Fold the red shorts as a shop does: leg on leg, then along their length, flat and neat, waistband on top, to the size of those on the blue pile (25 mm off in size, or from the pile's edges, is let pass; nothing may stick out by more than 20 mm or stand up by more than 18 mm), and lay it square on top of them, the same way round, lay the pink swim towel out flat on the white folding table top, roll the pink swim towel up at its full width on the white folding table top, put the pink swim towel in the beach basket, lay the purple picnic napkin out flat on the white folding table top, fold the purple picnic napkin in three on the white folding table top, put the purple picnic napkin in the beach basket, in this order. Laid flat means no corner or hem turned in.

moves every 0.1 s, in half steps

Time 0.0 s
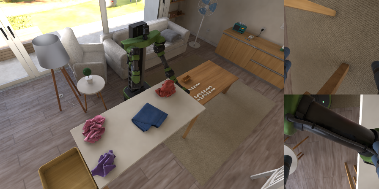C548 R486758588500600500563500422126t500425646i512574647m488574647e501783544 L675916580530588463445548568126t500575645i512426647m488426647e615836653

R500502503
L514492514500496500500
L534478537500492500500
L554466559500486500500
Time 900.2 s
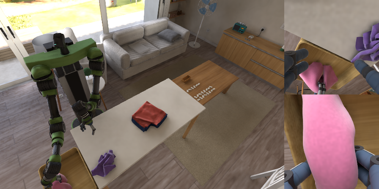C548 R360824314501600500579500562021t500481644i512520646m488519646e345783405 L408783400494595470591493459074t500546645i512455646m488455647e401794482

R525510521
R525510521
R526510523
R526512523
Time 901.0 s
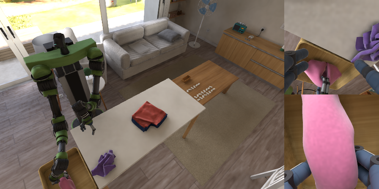C548 R369828321501600500579500562021t500481644i512520646m488519646e348786410 L408783400494595470591493459074t500546645i512455646m488455647e401794482

R522520521
R522520521
R523520520
R522520518
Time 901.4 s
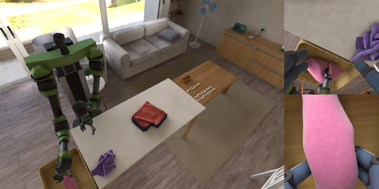C548 R373831324501600500579500562021t500481644i512520646m488519646e349788412 L408783400494595470591493459074t500546645i512455646m488455647e401794482

R514514514
R506508508
hold
hold
hold
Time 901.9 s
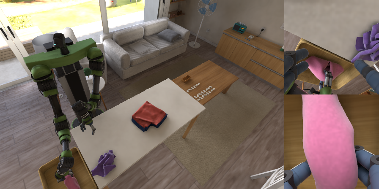C548 R374833326501600500579500562021t500481644i512520646m488519646e350789413 L408783400494595470591493459074t500546645i512455646m488455647e401794482

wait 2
R504508505
R508514507
R511522511
R511522511
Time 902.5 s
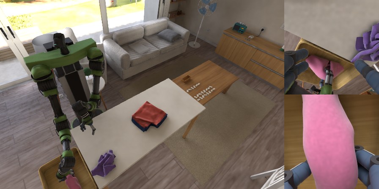C548 R376835327501600500579500562021t500481644i512520646m488519646e350789414 L408783400494595470591493459074t500546645i512455646m488455647e401794482

R513524513
R513524513
R513524513
R511524511
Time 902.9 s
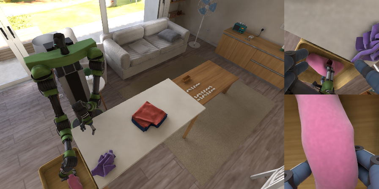C548 R378838328501600500579500562021t500481644i512520646m488519646e351790415 L408783400494595470591493459074t500546645i512455646m488455647e401794482

R511526511
R510528510
R510530510
R509530508
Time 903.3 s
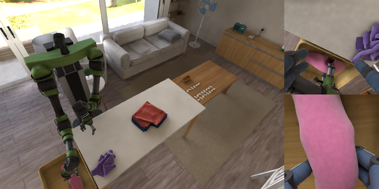C548 R380843330501600500579500562021t500481644i512520646m488519646e352791416 L408783400494595470591493459074t500546645i512455646m488455647e401794482

R509530508
R509530508
R509532508
R509530508
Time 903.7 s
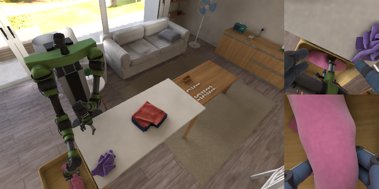C548 R382848332501600500579500562021t500481644i512520646m488519646e352791417 L408783400494595470591493459074t500546645i512455646m488455647e401794482

R505522506
hold
hold
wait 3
R501506502
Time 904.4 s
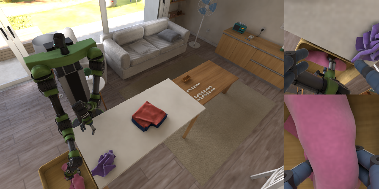C548 R383850332501600500579500562021t500481644i512520646m488519646e353791418 L408783400494595470591493459074t500546645i512455646m488455647e401794482

R502512503
R504516505
R505516506t500503500
R505518506
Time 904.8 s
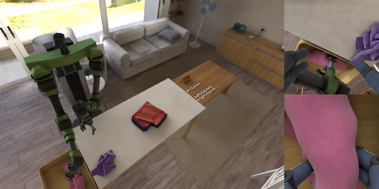C548 R383852333501600500579500562021t500481644i512520646m488519646e353791418 L408783400494595470591493459074t500546645i512455646m488455647e401794482

R505516506
R504514505m500497499
hold
hold
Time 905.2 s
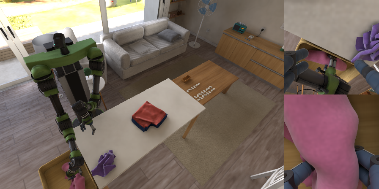C548 R384854334500600500579500562022t500481645i512520646m488519646e353791418 L408783400494595470591493459074t500546645i512455646m488455647e401794482

hold
hold
Rt500499500i500502500m500502500
Rt500490500i500510500m500510500
Rt500484500i500514500m500515500
